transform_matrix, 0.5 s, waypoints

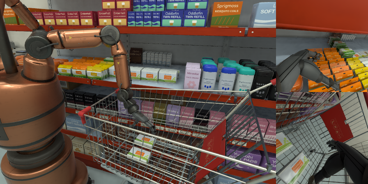R 119 -647 705, -16 1 -99, -11 -99 1, 81, tips 13 -31 89, 18 110 90, 3 110 91, -11 111 87. L 480 58 1059, -4 -82 -57, -98 -8 17, 81, tips 13 10 103, 18 -89 104, 3 -89 105, -11 -90 102. Camera -588 -862 1243, 87 29 -39, 32 -95 0
right matrix: 0.981 -0.108 -0.162 0.119 -0.108 -0.994 0.006 -0.647 -0.162 0.012 -0.987 0.705; gripper: 0.081; thumb: 0.013 -0.031 0.089; index: 0.018 0.110 0.090; middle: 0.003 0.110 0.091; ring: -0.011 0.111 0.087
left matrix: 0.186 -0.982 -0.036 0.480 -0.562 -0.076 -0.824 0.058 0.806 0.174 -0.566 1.059; gripper: 0.081; thumb: 0.013 0.010 0.103; index: 0.018 -0.089 0.104; middle: 0.003 -0.089 0.105; ring: -0.011 -0.090 0.102

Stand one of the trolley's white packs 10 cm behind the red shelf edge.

right matrix: 0.979 -0.126 -0.160 0.110 -0.127 -0.992 0.004 -0.638 -0.159 0.017 -0.987 0.612; thumb: 0.012 -0.031 0.089
left matrix: 0.186 -0.982 -0.037 0.480 -0.562 -0.075 -0.824 0.058 0.806 0.174 -0.566 1.059
